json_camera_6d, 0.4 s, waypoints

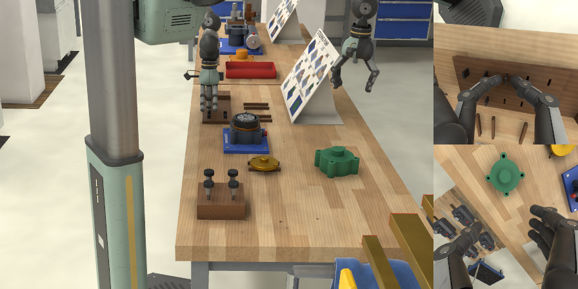R 412 -182 1753, -5 92 39, -90 -21 38, 75, tips 0 -47 145, 23 45 146, 0 45 147, -23 45 147. L -29 -145 2206, -1 96 28, 0 -28 96, 12, tips 0 16 145, 23 -102 129, 0 -13 147, -23 -102 129. Base. Camera 806, 1 -91 -41
{"right": {"position": [0.412, -0.182, 1.753], "rotation": [-0.434, 0.333, -0.837, -0.899, -0.214, 0.382], "gripper": 0.075, "thumb": [0.000, -0.047, 0.145], "index": [0.023, 0.045, 0.146], "middle": [0.000, 0.045, 0.147], "ring": [-0.023, 0.045, 0.147]}, "left": {"position": [-0.029, -0.145, 2.206], "rotation": [-1.000, -0.010, -0.002, 0.001, -0.278, 0.961], "gripper": 0.012, "thumb": [0.000, 0.016, 0.145], "index": [0.023, -0.102, 0.129], "middle": [0.000, -0.013, 0.147], "ring": [-0.023, -0.102, 0.129]}, "base": [0.000, 0.000, 0.000]}

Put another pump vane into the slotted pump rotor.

{"right": {"position": [0.412, -0.182, 1.753], "rotation": [-0.434, 0.334, -0.837, -0.899, -0.215, 0.381], "gripper": 0.074, "thumb": [0.000, -0.047, 0.145], "index": [0.023, 0.046, 0.146], "middle": [0.000, 0.046, 0.147], "ring": [-0.023, 0.046, 0.147]}, "left": {"position": [-0.029, -0.144, 2.206], "rotation": [-1.000, -0.010, -0.002, 0.001, -0.274, 0.962], "gripper": 0.000, "thumb": [0.000, 0.008, 0.145], "index": [0.023, -0.102, 0.129], "middle": [0.000, -0.005, 0.147], "ring": [-0.023, -0.102, 0.129]}, "base": [0.000, 0.000, 0.000]}
